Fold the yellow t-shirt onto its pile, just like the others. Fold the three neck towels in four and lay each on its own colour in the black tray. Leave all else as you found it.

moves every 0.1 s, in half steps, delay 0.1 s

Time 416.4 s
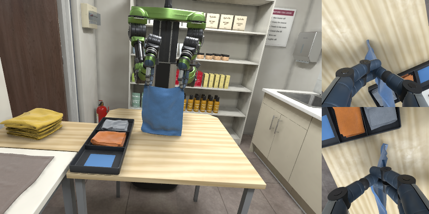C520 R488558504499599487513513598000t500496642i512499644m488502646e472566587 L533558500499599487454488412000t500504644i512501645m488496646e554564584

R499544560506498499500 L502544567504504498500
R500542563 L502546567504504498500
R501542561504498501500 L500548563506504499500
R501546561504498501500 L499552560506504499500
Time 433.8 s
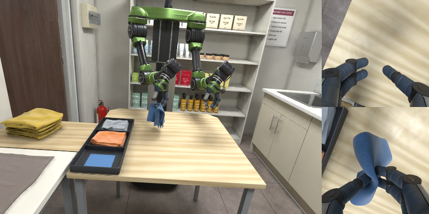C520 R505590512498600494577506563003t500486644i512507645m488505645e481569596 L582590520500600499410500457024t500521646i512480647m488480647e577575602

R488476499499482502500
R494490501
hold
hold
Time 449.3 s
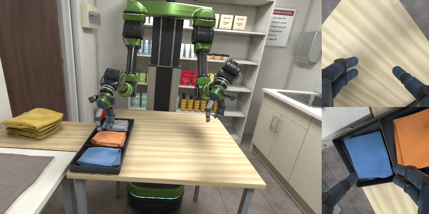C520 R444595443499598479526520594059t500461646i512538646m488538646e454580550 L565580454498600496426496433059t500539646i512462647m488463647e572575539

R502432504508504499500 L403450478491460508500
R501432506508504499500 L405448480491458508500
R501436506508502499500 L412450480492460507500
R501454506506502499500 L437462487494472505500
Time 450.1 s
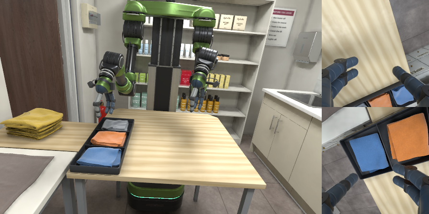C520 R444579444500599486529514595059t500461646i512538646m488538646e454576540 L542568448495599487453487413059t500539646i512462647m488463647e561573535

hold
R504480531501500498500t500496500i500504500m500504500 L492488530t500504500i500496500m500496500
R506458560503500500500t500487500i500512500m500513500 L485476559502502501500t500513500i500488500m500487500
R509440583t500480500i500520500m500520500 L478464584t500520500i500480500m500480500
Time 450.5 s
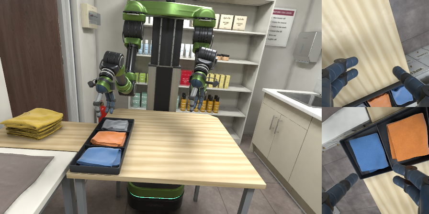C520 R444579445500599486529514595061t500460646i512539646m488538646e454576540 L542567448496599487453486413060t500539646i512462647m488462647e561573535

R512432593503500500500t500478500i500521500m500521500 L475456594500504503500t500522500i500475500m500477500
R514428597503500500500t500476500i500525500m500525500 L476456597t500522500i500475499m500476499
R513428601506500499500 L477456596t500514500i500484499
R513430601 L477456596502504501500t500510499i500491499m500490499
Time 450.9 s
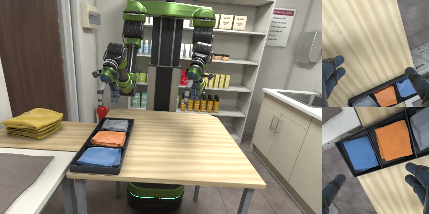C520 R445569458500599487529513595112t500434646i512564647m488564647e454577543 L538562462494599487452486413112t500565646i512435647m488436647e560575539

R510434596 L482456589500506500500i500497500
R508452572 L487468566
R504472544503500500500 L495480539t500501500
hold
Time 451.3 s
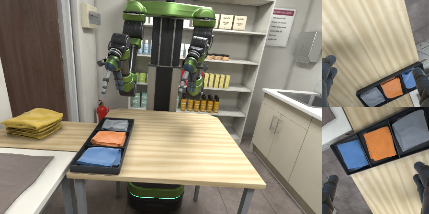C520 R447559472500599488529511595126t500425646i512574647m488574647e455578544 L535555475494599486450485414126t500575645i512425646m488426646e558576542

hold
hold
hold
hold
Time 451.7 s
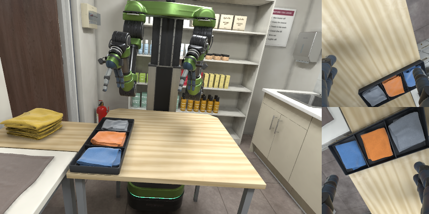C520 R447558474500599489529510595126t500425646i512574647m488574647e455577543 L535554477494599487450486415126t500575645i512426646m488426646e558576542

hold
R502498504
hold
R503496502
hold
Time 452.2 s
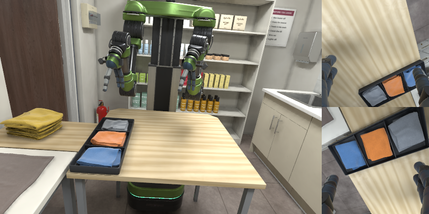C520 R447558474500599489529510595126t500425646i512574647m488574647e455577543 L535554477494599487450486415126t500575645i512426646m488426646e558576542

hold
R500498503
hold
hold
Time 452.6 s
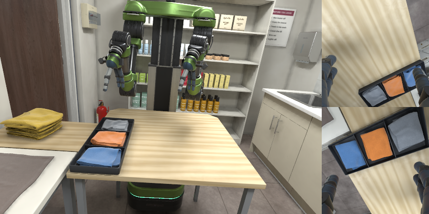C520 R447558474500599489529510595126t500425646i512574647m488574647e455577543 L535554477494599487450486415126t500575645i512426646m488426646e558576542

hold
hold
hold
hold
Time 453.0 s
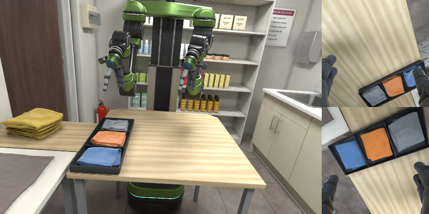C520 R447558474500599489529510595126t500425646i512574647m488574647e455577543 L535554477494599487450486415126t500575645i512426646m488426646e558576542

done
